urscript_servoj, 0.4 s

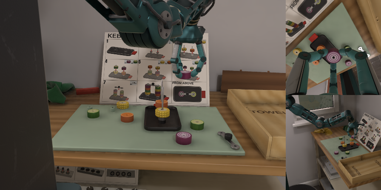R joints 34 50 65 31 -89 133, 593 -273 163, 0 -1 -100, -94 -35 0, 36, tips 0 -26 152, 23 13 152, -23 13 152. Torso joints 714. Camera -232 -166 331, 96 3 -28, 3 -100 0
servoj([0.5860, 0.8667, 1.1411, 0.5452, -1.5475, 2.3131])
rq_move(194)
set_thumb([0.000, -0.026, 0.152])
set_index([0.023, 0.013, 0.152])
set_middle([-0.023, 0.013, 0.152])
set_torso([0.714])

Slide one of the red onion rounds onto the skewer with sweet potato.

servoj([0.5031, 0.8520, 1.2012, 0.5652, -1.6118, 2.3063])
rq_move(220)
set_thumb([0.000, -0.014, 0.147])
set_index([0.007, 0.004, 0.145])
set_middle([-0.007, 0.004, 0.145])
